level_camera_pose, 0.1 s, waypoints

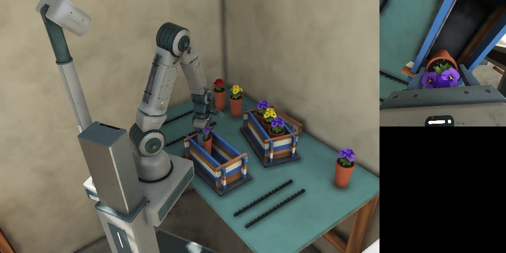R -22 994 1281, -1 100 0, -37 -1 -93, 76. Base. Camera 1913, -5 59 81, 100 9 0
R495749570499600500463499407076 B500500500

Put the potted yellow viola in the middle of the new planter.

R495732571499600500463499407076
